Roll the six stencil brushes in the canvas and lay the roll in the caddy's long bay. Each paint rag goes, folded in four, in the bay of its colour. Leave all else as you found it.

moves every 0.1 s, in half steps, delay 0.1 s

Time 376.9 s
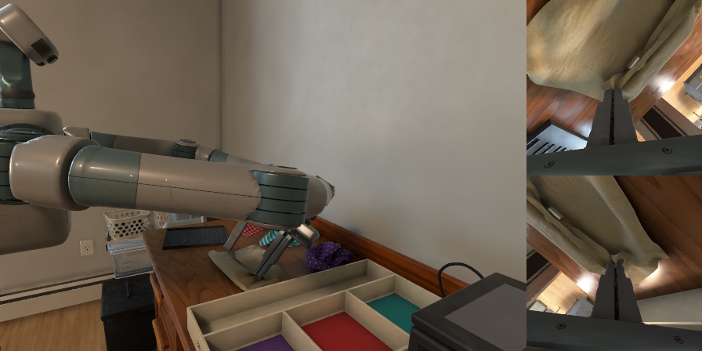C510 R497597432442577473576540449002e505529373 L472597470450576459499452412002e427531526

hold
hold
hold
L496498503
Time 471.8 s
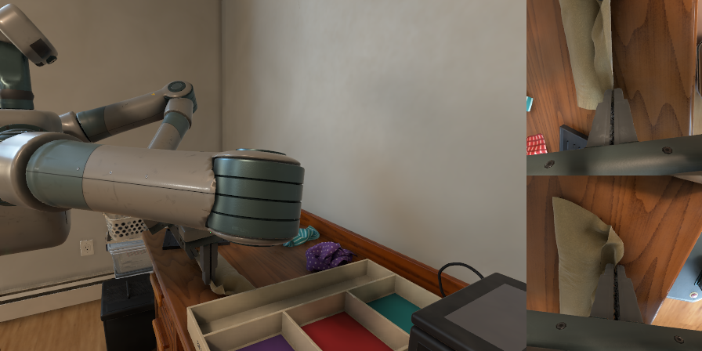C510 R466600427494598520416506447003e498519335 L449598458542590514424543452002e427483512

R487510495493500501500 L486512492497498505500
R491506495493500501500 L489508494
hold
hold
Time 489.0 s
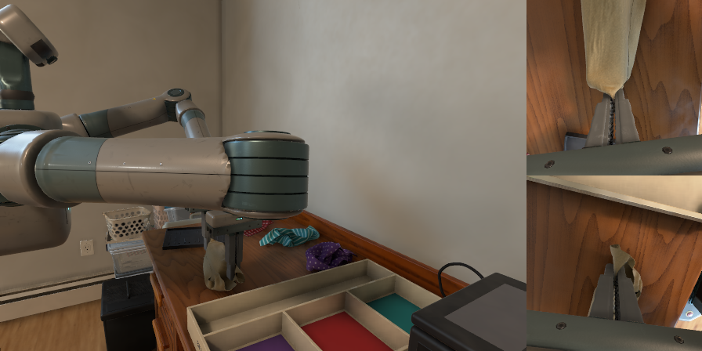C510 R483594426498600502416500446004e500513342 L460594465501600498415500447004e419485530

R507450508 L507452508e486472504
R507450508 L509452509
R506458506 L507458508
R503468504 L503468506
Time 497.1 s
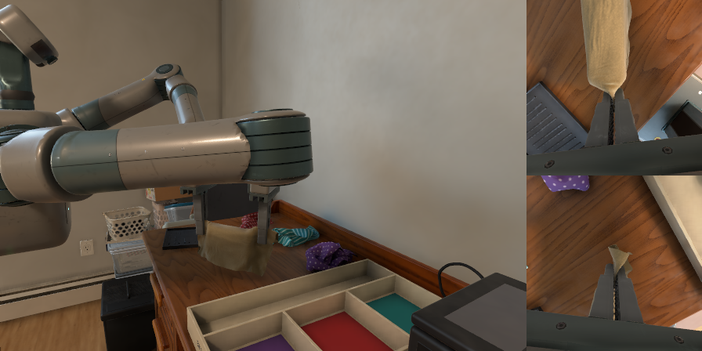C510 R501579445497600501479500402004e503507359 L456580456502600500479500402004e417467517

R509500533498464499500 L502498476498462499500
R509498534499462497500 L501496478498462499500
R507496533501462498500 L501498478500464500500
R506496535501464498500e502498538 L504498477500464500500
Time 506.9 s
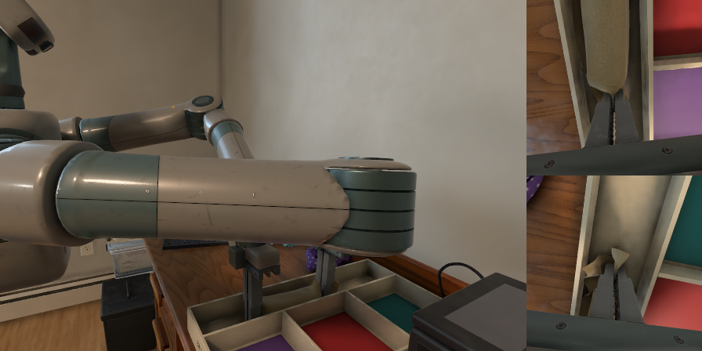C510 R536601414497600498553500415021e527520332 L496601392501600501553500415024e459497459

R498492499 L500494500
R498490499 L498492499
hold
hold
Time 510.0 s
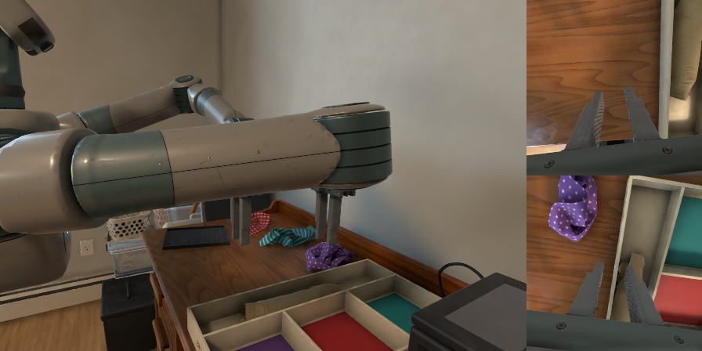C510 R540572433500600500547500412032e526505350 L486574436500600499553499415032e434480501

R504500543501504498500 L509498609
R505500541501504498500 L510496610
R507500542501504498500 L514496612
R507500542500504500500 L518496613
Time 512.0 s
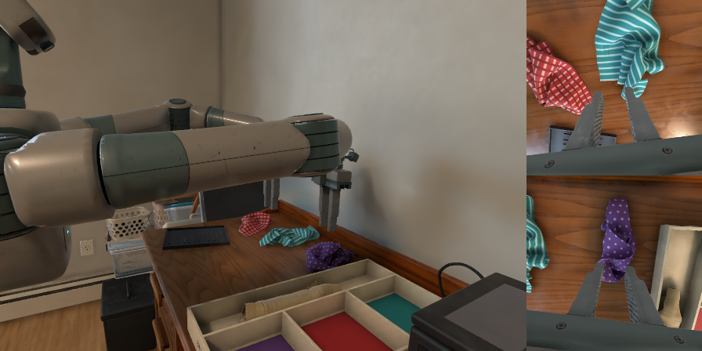C510 R547575460500600500538500408032e518508380 L506575511500600500553500415032e422495520

hold
R497498496 L499498497
R498498495 L498496495
hold
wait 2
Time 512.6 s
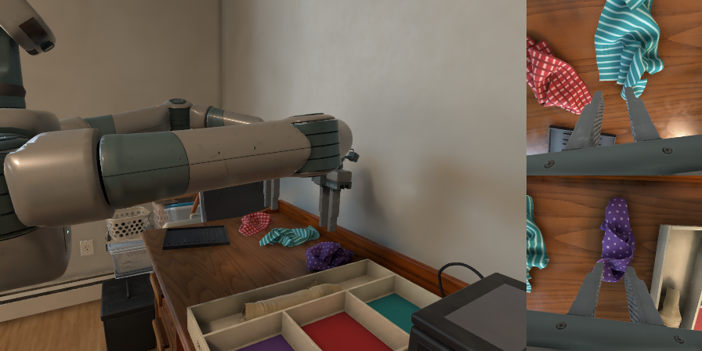C510 R547575460500600500538500408032e518508379 L506575510500600500553500415032e422495520

hold
R482500508500502500503 L496500507498500499500
R462500520500506500500 L490502518496500498500
R437504536501508498496 L484504530493500496500
R420508547501510498500 L478504540490500492500
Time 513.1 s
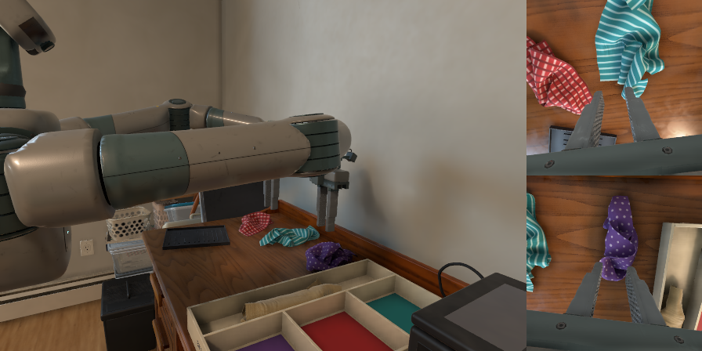C510 R544575462500600500537500407035e518508380 L506575511500600499553499415032e421496521

R402516558500512500500 L474504547489500492500
R392524564500514500500 L471506553489500492500e459520533
R393528571500516500500 L470506554488500493500e461520529
R399530572502516501500 L470506554488500493500e460522528
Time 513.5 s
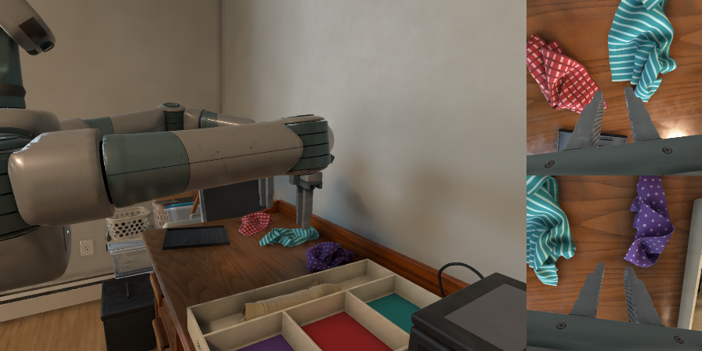C510 R525579473501600500529499404030e513509390 L501577521505599491553490416032e411499529

R407536575502514501500 L470504554487500491500e461526529
R413544576502512501500 L471506553487498491500
R423550570500510500500 L475504550489498492500
R434548562500510500500 L479504543489500494500
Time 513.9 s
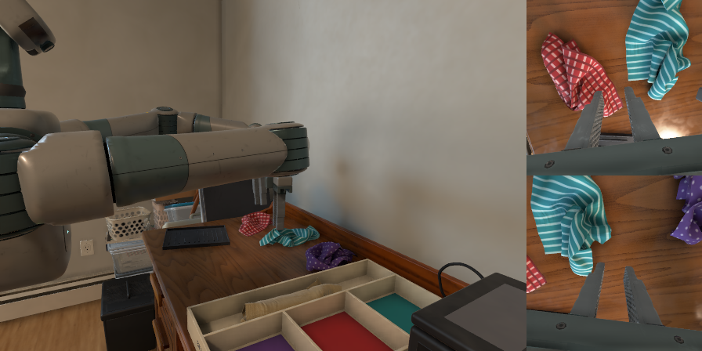C510 R508586488500600500520500402030e504514404 L496578532511598483553480417032e403503534

R450542546 L484502530493500496500
R466530534502506501500 L489502519495500497500
R481516519
L496498503
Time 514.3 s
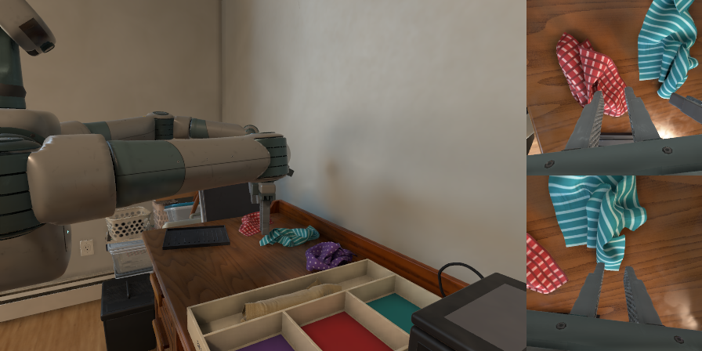C510 R500594497500600499515499401030e498518412 L493579538513597478552474419032e400506536

hold
hold
L499498497
R499500497
R502508496
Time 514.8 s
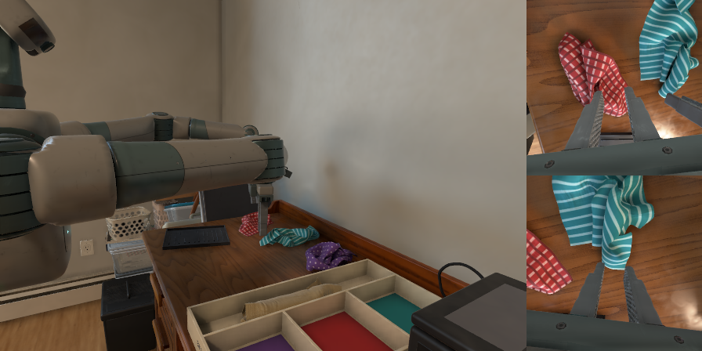C510 R499594497500600500515500401030e497519412 L493579538513597478552474419032e400506536

R504518497
R504530497
R502540496
R501538498
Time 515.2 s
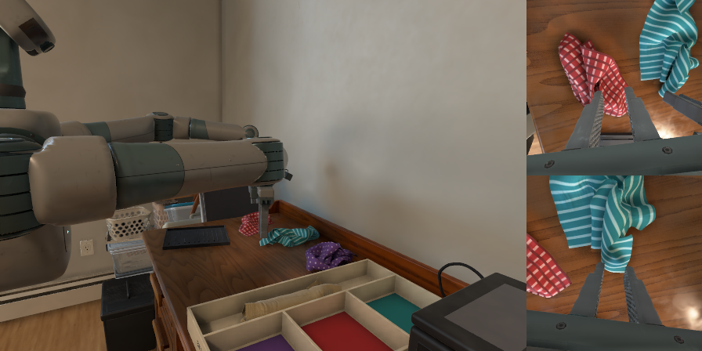C510 R500597497500600500515500401030e497520412 L493579538513597478552474419032e400506536

R499528497
R499514497
hold
hold
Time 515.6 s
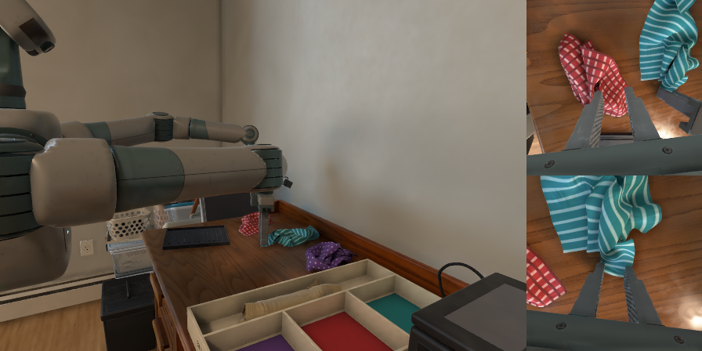C510 R500603497500600500515500401030e497524413 L493579538513597478552474419032e400506536

hold
hold
hold
hold
R500500496
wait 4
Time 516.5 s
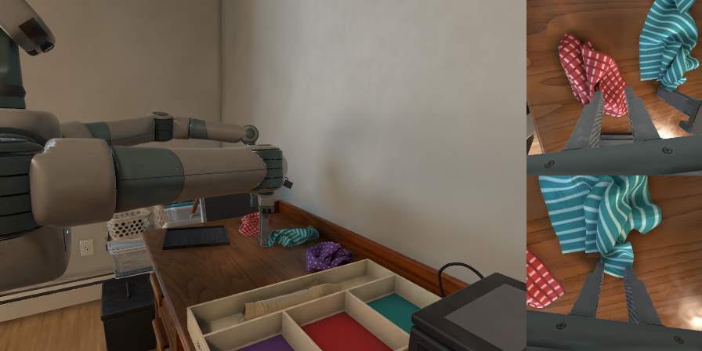C510 R500603497500600500515500401030e497524412 L493579538513597478552474419032e400506536

R499502497
hold
R499504497
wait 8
R499504497500500500490
R499504497500500500490
R497504496500500500490
R498504495500500500490
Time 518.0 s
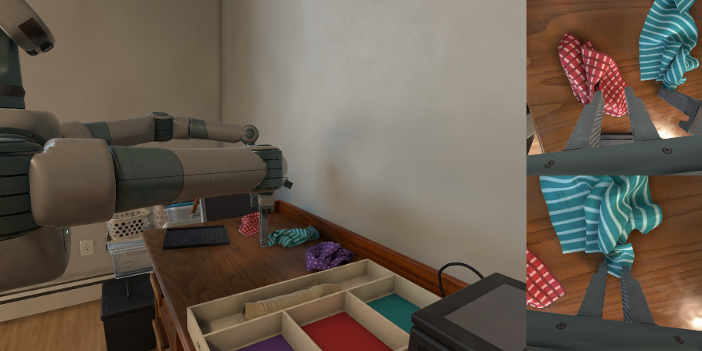C510 R500603497500600500515500401020e497524412 L493579538513597478552474419032e400506536

R499504497500500500494
R499504497500500500494
R499504497500500500495
hold
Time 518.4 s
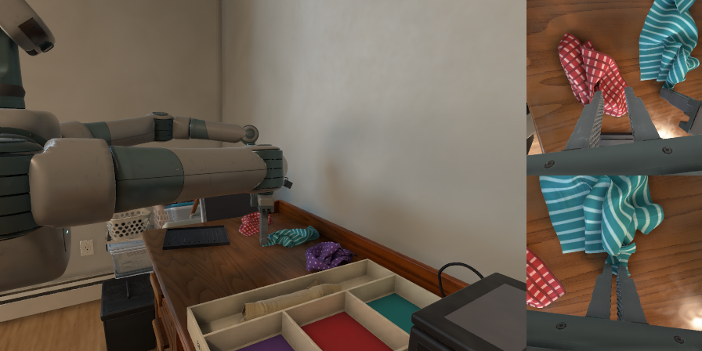C510 R500603497501600500515500401008e497524412 L493579538513597478552474419032e400506536

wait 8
R499498497
hold
hold
hold
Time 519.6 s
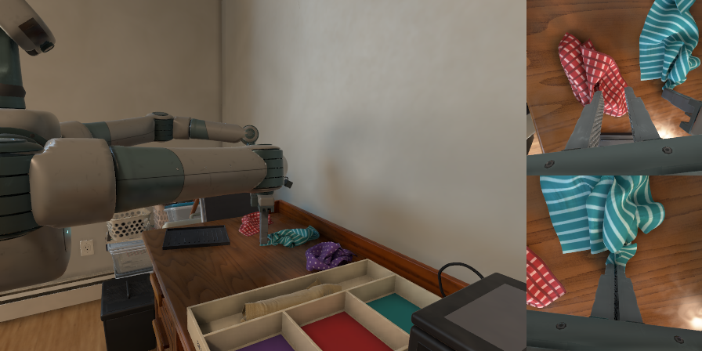C510 R500603497501600500515500401002e497524412 L493579538513597478552474419032e400506536

R499498497
hold
hold
hold
hold
R499498497500500500504
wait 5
R499498497500500500495
hold
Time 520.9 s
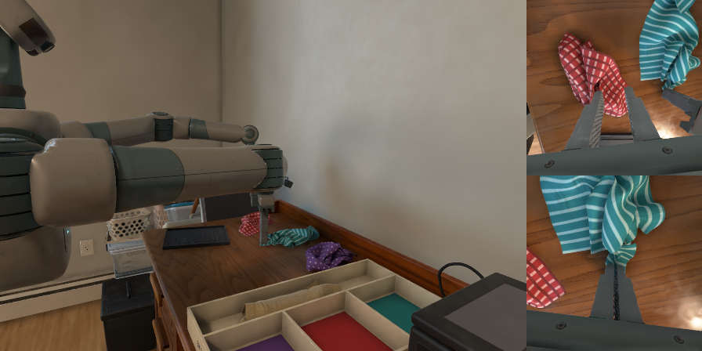C510 R500603497500600500515500401003e497524412 L493579538513597478552474419032e400506536

hold
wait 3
R497488494504496502500 L505504487504500502500
R497476489505492503500 L512512474507500504500
R503466479511486506500 L519518460512502507500
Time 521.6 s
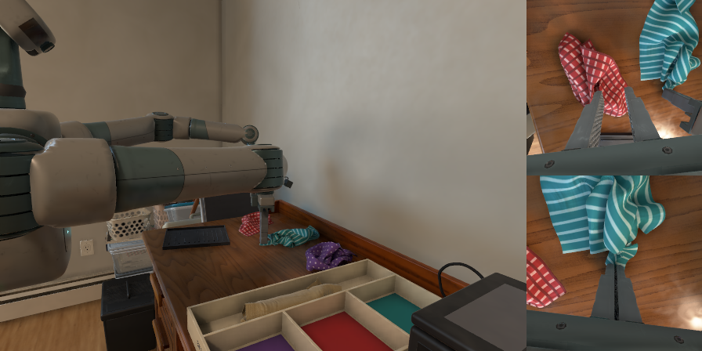C510 R500602497500600501516501401002e499523411 L494580537513597479552475418032e402506535

R508466468512480507500 L526522453514504508500
R515470460517476507500 L528524449514506508500
R519476456517474507500 L527526446514506508500
R527482451517474507500 L524526447514506508500e552496467
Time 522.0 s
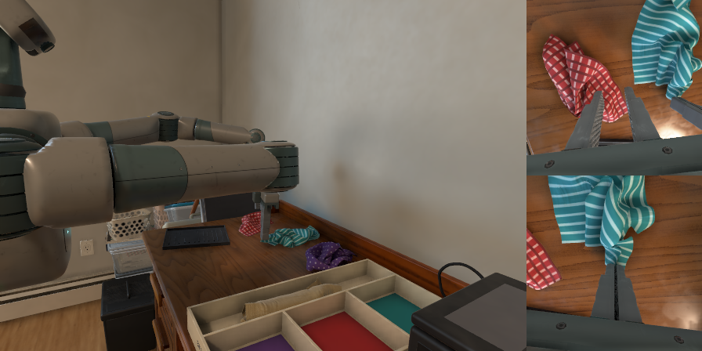C510 R502597493497600508527508404002e506521402 L498584530508599485551483416032e407506532

R531488444517472507500 L525526445514506508500
R538490434517472507500 L527522446514506508500
R541492429517474507500 L526520448512506507500
R538492434513478505500 L522516455511504506500
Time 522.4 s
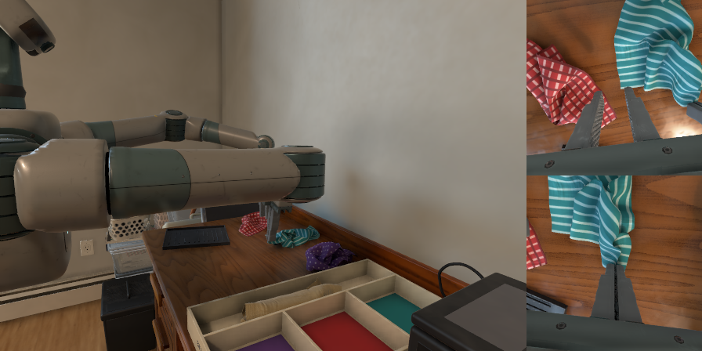C510 R508594481490598519544521413002e518523381 L503589519502600495548495413032e419505525

R529496447510484503500 L515512467509502505500
R516498470506490501500 L509506480
R505498487
hold
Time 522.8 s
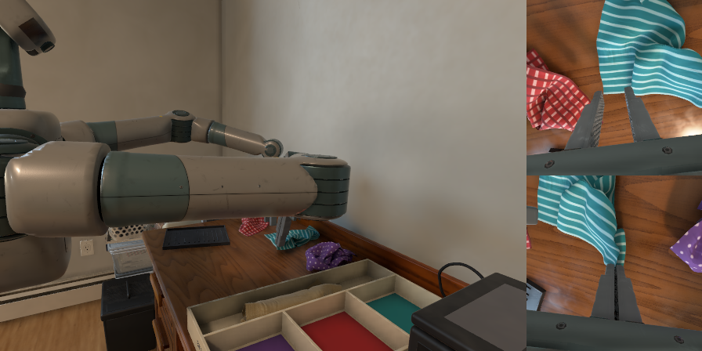C510 R513594473486596523551527419002e521524372 L506591514499600500547500412032e423505521

R498498499
hold
hold
hold
hold
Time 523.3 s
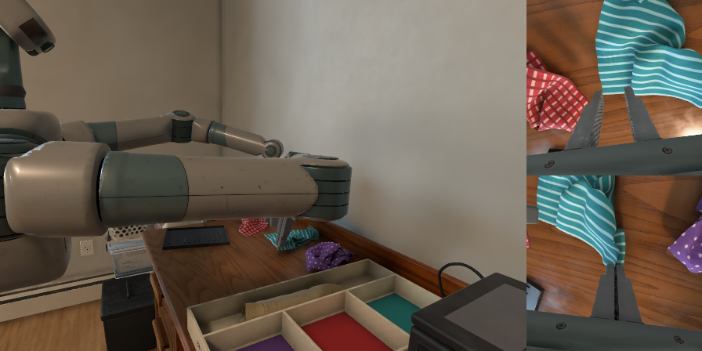C510 R514594473486596524552527419002e522525372 L506591514499600500547500412032e423505521

R497498501
hold
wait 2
L495506497501504498500
L495514497501506498500
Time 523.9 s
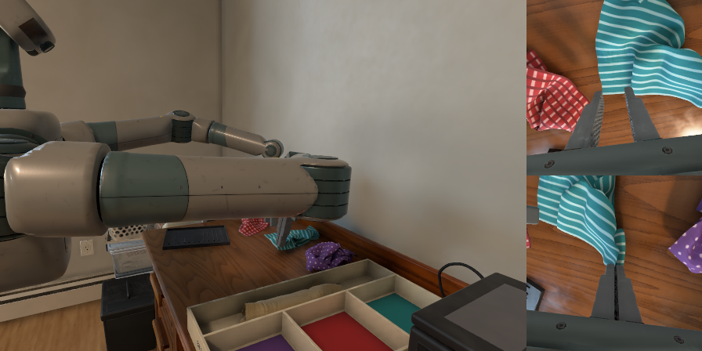C510 R513594473486596524552527419002e522525372 L506592514499600500547500412032e423505522

L492526498500510500500
L494534499500510500500
L494538499500512500500
L496538500500510500500
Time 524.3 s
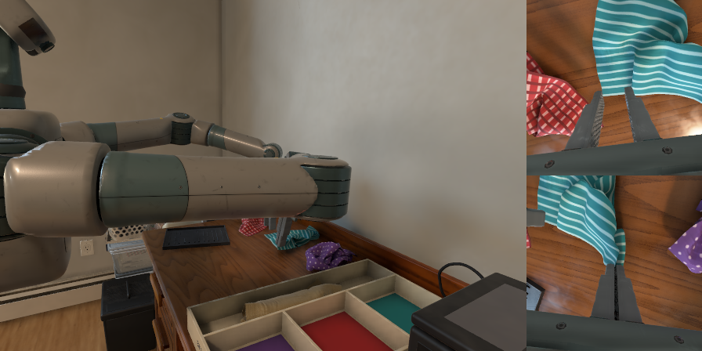C510 R513594473486596524552527419002e522525372 L505597514500600500542500409032e423509522

L496530498e510518494
L498524499
L498512499
hold
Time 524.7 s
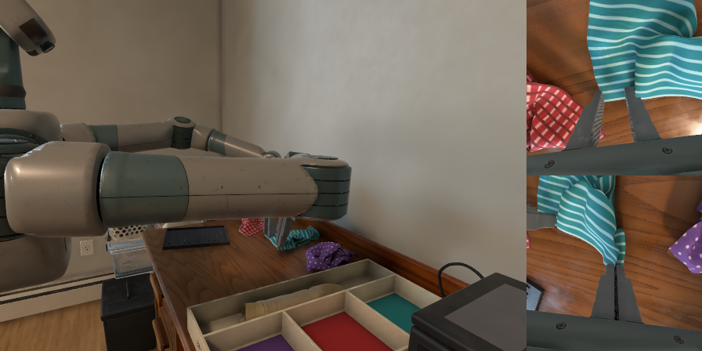C510 R513594473486596524552527419002e522525372 L505602514500600500538500408032e423511522

hold
hold
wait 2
L499500497
L499504497
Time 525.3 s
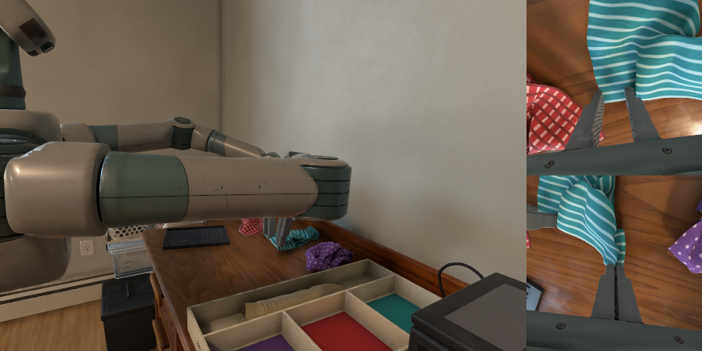C510 R513594473486596524552527419002e522525372 L505603514500600500538500408032e423511522

L499506497
L498506499
L498506499
hold
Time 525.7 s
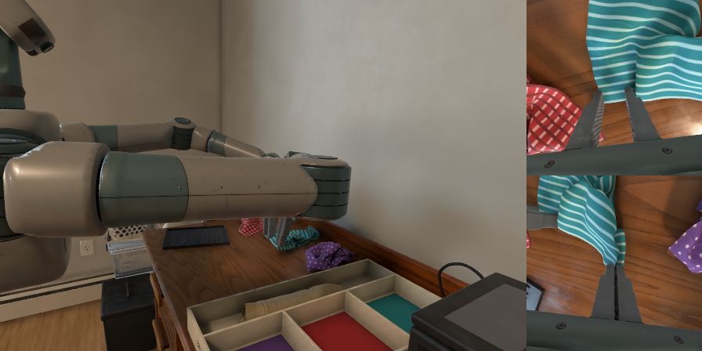C510 R513594473486596524552527419002e522525372 L505603514500600500538500408032e423512522

hold
L498504499
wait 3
L498504499500500500490
L498504499500500500490
L498504499500500500490
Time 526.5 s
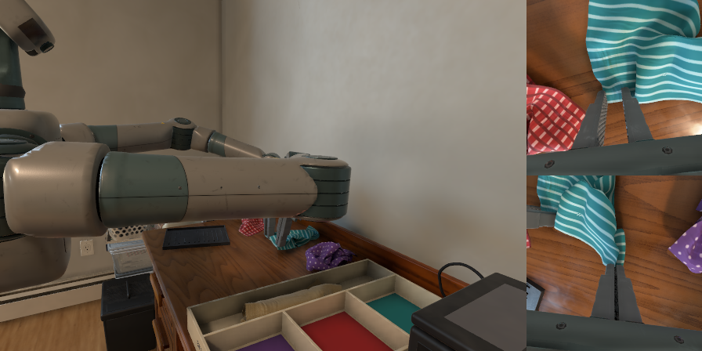C510 R513594473486596524552527419002e522525372 L505603514500600500538500408022e423512522

L498504499500500500490
L498504499500500500490
L498504499500500500493
L498504499500500500494
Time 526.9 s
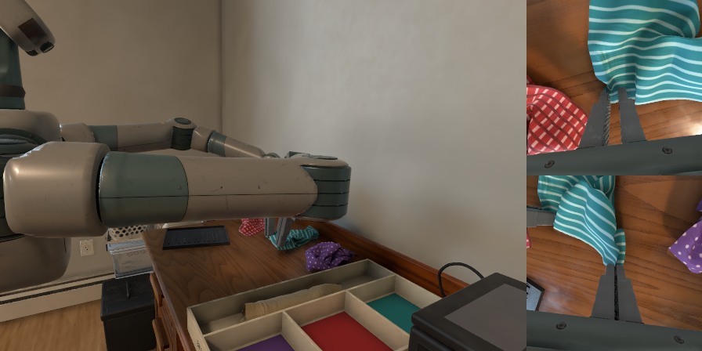C510 R513594473486596524552527419002e522525372 L505603514500600500538500408010e423512522

L496504498500500500495
L496506498500500500495
L498504499500500500495
L498504499500500500495
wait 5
L498498499
hold
hold
hold
L498498499
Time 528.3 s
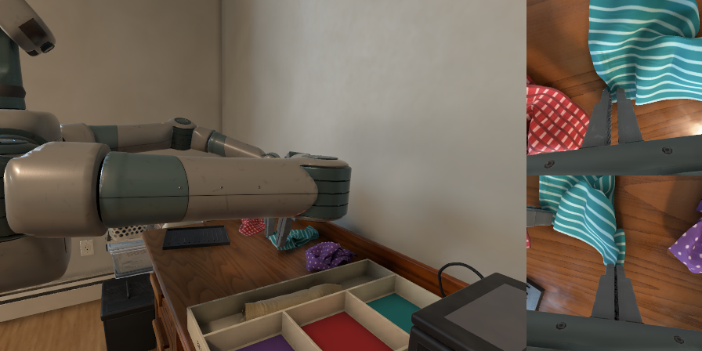C510 R513594473486596524552527419002e522525372 L505603514500600499538500408008e423512522

hold
hold
hold
hold
